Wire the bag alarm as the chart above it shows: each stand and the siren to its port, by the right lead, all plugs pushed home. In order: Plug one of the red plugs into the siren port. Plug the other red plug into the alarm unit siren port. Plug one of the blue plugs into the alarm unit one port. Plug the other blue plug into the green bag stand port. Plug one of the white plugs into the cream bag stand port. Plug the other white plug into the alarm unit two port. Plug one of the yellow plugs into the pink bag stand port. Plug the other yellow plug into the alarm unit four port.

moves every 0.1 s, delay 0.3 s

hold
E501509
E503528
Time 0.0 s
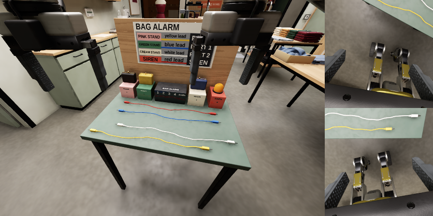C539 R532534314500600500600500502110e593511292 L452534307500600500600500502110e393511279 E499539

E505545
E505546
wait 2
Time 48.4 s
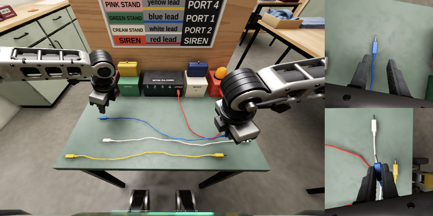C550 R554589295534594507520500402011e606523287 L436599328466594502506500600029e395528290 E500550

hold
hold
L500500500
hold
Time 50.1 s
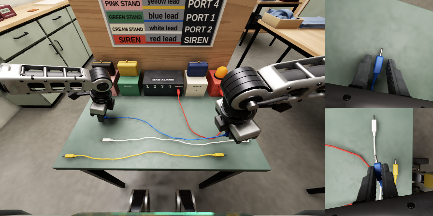C550 R554589295534594507520500402011e606522287 L431612326466594498496500600027e395533289 E500550

L500500500500500500488
hold
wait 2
L500500500500500500485
hold
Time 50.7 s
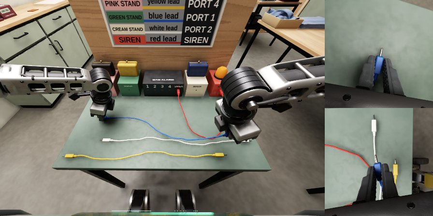C550 R554589295534594507520500402011e606522287 L431612327466594499496500600015e395533289 E500550

hold
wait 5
R496499505500498500500 L501497501500502500500
R492498510500496500500 L502493502500504501500
R490498514500494500500 L502491502501505501500
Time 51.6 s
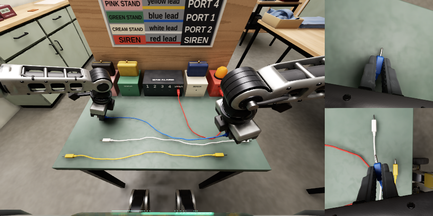C550 R554589295534594507520500402011e606522287 L431612326466594499496500600011e395533289 E500550

R490498515500493500500 L502490502500506500500
R488497516500493500500 L501489503500506500500
R486496517500492501500 L502488503500507500500
R485497519500491501500 L502488503500508500500
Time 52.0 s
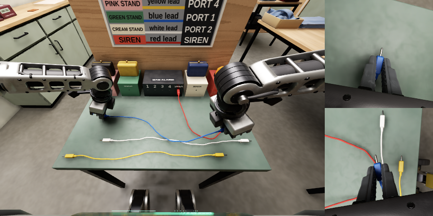C550 R550588300533594509528500404011e602522290 L432608327465594502504500600011e395532289 E500550

R484498520501490500500 L502489503500509500500
R482499520501490500500 L502491504500510500500
R480499520500489500500 L501494504500511500500
R479499521500488500500 L500496504500511500500
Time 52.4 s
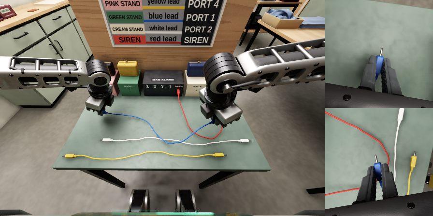C550 R544587308531594514541500409011e597521294 L433603329466594506516500599011e394529288 E500550

R477500521500488501500 L500497505500512500500
R475501520500487501500 L500498505500513500500
R473501520500486500500 L500498505500513500500e497495497
R470501520501486500500 L499498505500513500500
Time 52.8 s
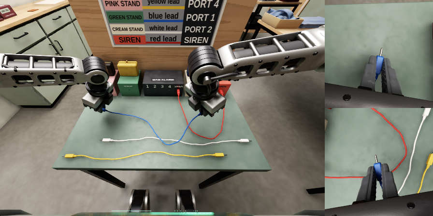C550 R534586318528594519556500417011e589521299 L433601331467594512533500594011e393528287 E500550

R468501520501485500500 L499498505500514500500
R467502519500484500500 L500498506500514500500
R467503518500484501500 L500498506500515500500
R466504517501484501500 L500498506500515500500
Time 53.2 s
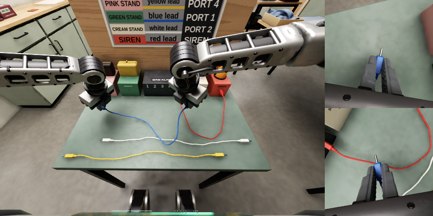C550 R521587326524594525573500432011e578521303 L433600333471594518552500585011e391527286 E500550

R465504516501483500500 L500499506500515500500
R466505515500484500500 L500499507500515500500
R469505514500486501500 L500499507500515500500
R473506512500487501500 L500499506500515500500e497496496
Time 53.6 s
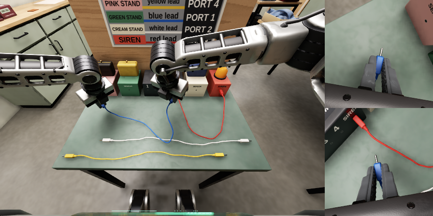C550 R506589334517594530588500452011e566523306 L433599336475594524570500571011e389527284 E500550

R476507511501488500500e482502501 L500499505500515500500
R479508510501489500500 L500499505500514500500
R481508509500489500500 L500500506500514500500
R483509508500490500500 L500500506500514500500
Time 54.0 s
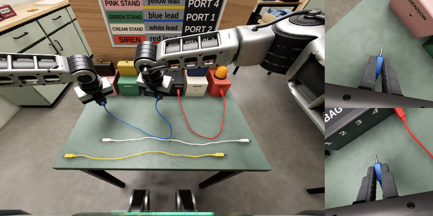C550 R493591340510594533596500471011e557525307 L433599338482594529585500553011e387525282 E500550

R484509508500491501500 L499500506500514500500
R486509507500492501500 L500500505500513500500
R488509506500493500500 L500500505500512500500
R489509504500494500500 L500499505500511500500
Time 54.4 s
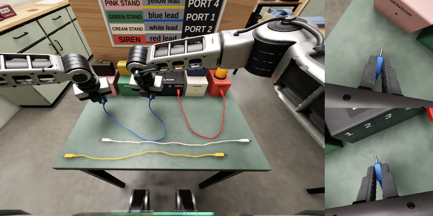C550 R485595344505594534599500486011e551527308 L433599341488594533594500533011e386525280 E500550

R490509503501495500500 L500499504500510500500
R492508503501495500500 L500500504500509500500
R494506503500496500500 L500500503500508500500
R496503502 L500500502
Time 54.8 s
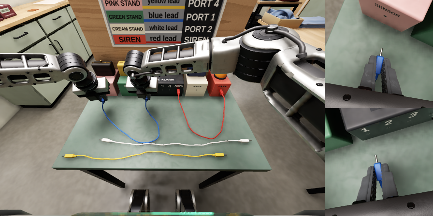C550 R480599346501594534600500496011e547530307 L433598343494594534599500516011e385526278 E500550

hold
hold
hold
R502500503
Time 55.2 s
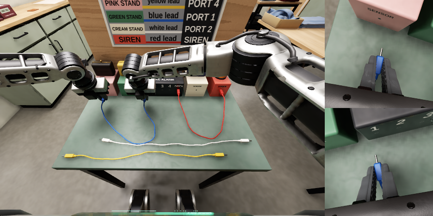C550 R478601346500594534600500499011e545532307 L433598344496594534600500509011e384526278 E500550

R503500505
R503500506
R503500507
R503501508
R503501509
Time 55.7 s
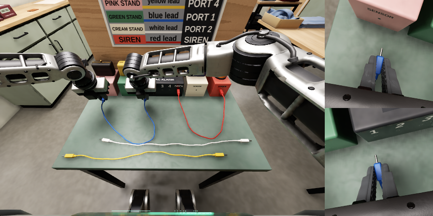C550 R479601348500594534600500499011e546532307 L433598344496594534600500509011e384526278 E500550

R503501509
R501500507 L500500500500501500500
R500500506
R500500505
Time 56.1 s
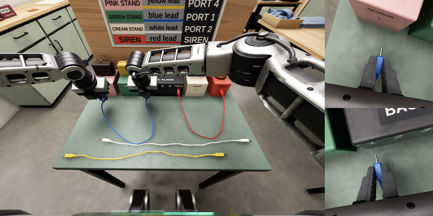C550 R481601352500594534600500499011e546532307 L433598344496594534600500509011e384526278 E500550

R501500503
hold
hold
hold
